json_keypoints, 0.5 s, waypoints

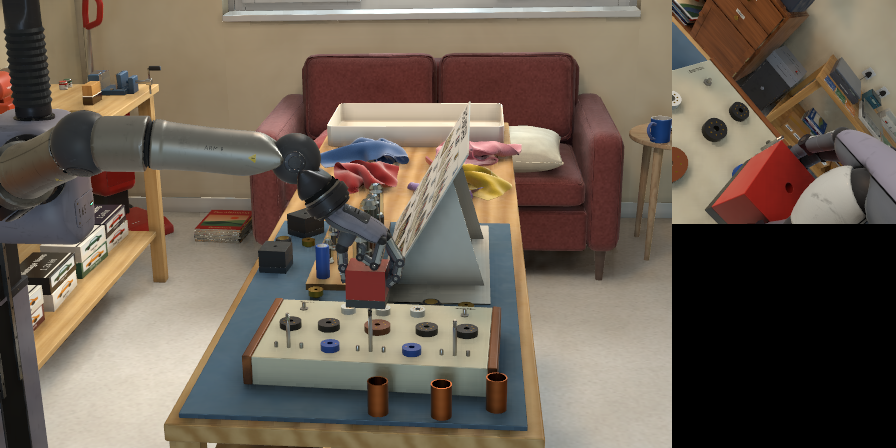R 654 -303 170, -1 3 -100, 100 -3 -1, 50, tips 13 8 105, 20 71 106, 5 71 105, -8 36 46. Base. Camera 803 -1705 718, -13 94 -31, 99 13 -3
{"arm": {"points": [655.2, -306.8, 289.9, 618.7, -302.3, 170.5, 688.4, -304.2, 169.5], "thumb": [12.7, 8.3, 104.6], "index": [19.6, 70.6, 105.5], "middle": [4.6, 70.5, 105.2], "ring": [-8.3, 35.7, 46.5]}, "base": [0.0, 0.0, 0.000]}

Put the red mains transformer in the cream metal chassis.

{"arm": {"points": [655.9, -307.0, 286.5, 626.6, -301.7, 167.0, 681.7, -303.8, 166.1], "thumb": [14.7, 46.3, 93.6], "index": [18.5, 51.0, 102.5], "middle": [4.4, 51.4, 100.1], "ring": [-8.3, 36.7, 46.5]}}
